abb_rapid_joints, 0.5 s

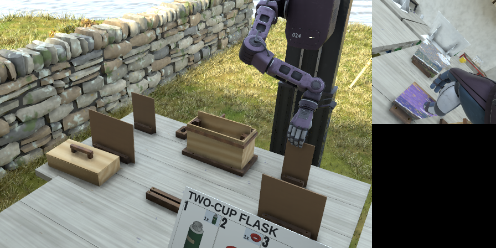R joints 70 -2 -109 87 -152 80 -73, 466 132 186, 6 0 -100, 100 0 6, 30, tips 12 18 104, 18 61 105, 3 61 105, -11 62 103, -24 63 92. Torso joints 815. Base. Camera 1641 364 893, -74 -45 -49, -52 85 1
MoveAbsJ [69.9,-1.9,-109.5,87.3,-151.5,80.1,-73.4], vmax, fine, tool0;
g_MoveTo 30.3;
Set_thumb [12.4,18.0,104.2];
Set_index [17.6,61.2,105.5];
Set_middle [3.4,60.5,105.0];
Set_ring [-10.6,61.6,102.6];
Set_little [-23.6,63.0,91.9];
Set_torso [814.5];
Set_base [0.0,0.0,0.0];

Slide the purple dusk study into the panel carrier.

MoveAbsJ [67.1,-1.8,-108.5,86.1,-155.4,80.3,-74.4], vmax, fine, tool0;
g_MoveTo 27.8;
Set_thumb [12.5,20.4,104.2];
Set_index [17.5,58.2,105.5];
Set_middle [3.4,58.6,105.0];
Set_ring [-10.6,58.5,102.6];
Set_little [-23.5,60.4,91.9];
Set_base [0.0,0.2,0.0];
